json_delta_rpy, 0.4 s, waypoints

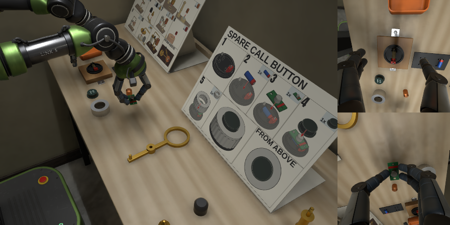R 494 -238 72, -3 2 -100, -96 28 3, 18, tips 0 -17 144, 12 18 146, -12 18 146. L 476 38 74, -3 10 -99, 100 -9 -3, 119, tips 0 68 147, 12 -69 148, -12 -67 148. Base. Camera 202 -907 683, 39 62 -68, 84 -54 0

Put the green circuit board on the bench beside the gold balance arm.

{"right": {"position": {"x": -14.5, "y": -40.8, "z": 0.6}, "rotation": {"roll": -0.2, "pitch": -0.1, "yaw": -10.2}, "grip": 0.03, "thumb": {"thumb_x": 0.0, "thumb_y": 3.3, "thumb_z": -1.1}, "index": {"index_x": 0.0, "index_y": -3.9, "index_z": -0.9}, "middle": {"middle_x": 0.0, "middle_y": -3.4, "middle_z": -0.9}}, "left": {"position": {"x": 1.2, "y": -1.1, "z": 6.9}, "rotation": {"roll": 6.8, "pitch": 1.8, "yaw": -2.5}, "grip": 0.88, "thumb": {"thumb_x": 0.0, "thumb_y": -3.9, "thumb_z": -1.1}, "index": {"index_x": 0.0, "index_y": 4.6, "index_z": -0.8}, "middle": {"middle_x": 0.0, "middle_y": 5.4, "middle_z": -0.8}}, "base": {"forward": 0.1, "left": 0.0, "turn_left": 0.0}}
